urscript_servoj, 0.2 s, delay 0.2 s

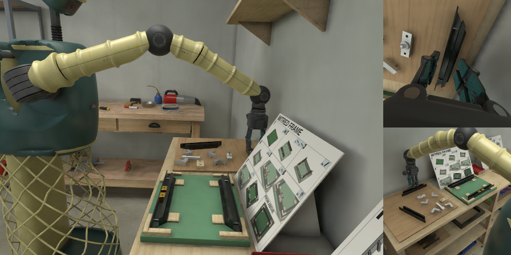R joints 114 -13 10 54 -5 -60 101, 958 33 936, -1 0 -100, 99 13 -1, 44. Torso joints 655. Camera 814 -1078 1294, -13 96 -25, 99 14 3
servoj([1.9931, -0.2233, 0.1796, 0.9394, -0.0850, -1.0524, 1.7619])
rq_move(156)
set_torso([0.655])

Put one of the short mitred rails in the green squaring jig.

servoj([1.9914, -0.2236, 0.1786, 0.9415, -0.0853, -1.0417, 1.7615])
